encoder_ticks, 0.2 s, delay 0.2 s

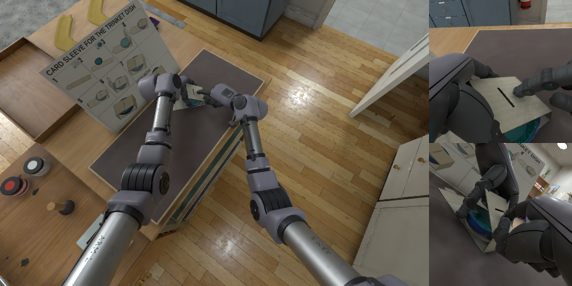R joints 29 -11 71 40 -53 -55, 668 -32 36, 34 34 -88, 62 63 48, 0, tips 33 78 94, 27 111 121, 5 40 64, -11 38 59, -27 36 54. L joints 48 -12 43 17 -58 1, 703 44 37, -12 -41 -90, -98 18 5, 61, tips 14 6 124, 25 -95 126, 5 -45 63, -12 -43 55, -28 -40 51. Torso joints 480. Base. Camera 216 -5 727, 36 -3 -93, -9 -100 0
2376,1925,2853,2498,1443,1422,0,33,78,94,27,111,121,5,40,64,-11,38,59,-27,36,54,2592,1911,2540,2239,1393,2055,61,14,6,124,25,-95,126,5,-45,63,-12,-43,55,-28,-40,51,480,0,0,2048

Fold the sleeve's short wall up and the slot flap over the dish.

2377,1922,2849,2488,1439,1425,0,33,78,95,27,108,122,5,41,64,-12,37,60,-27,36,54,2590,1910,2539,2236,1395,2054,62,14,7,125,25,-95,127,5,-45,63,-12,-43,55,-27,-40,51,479,0,0,2048
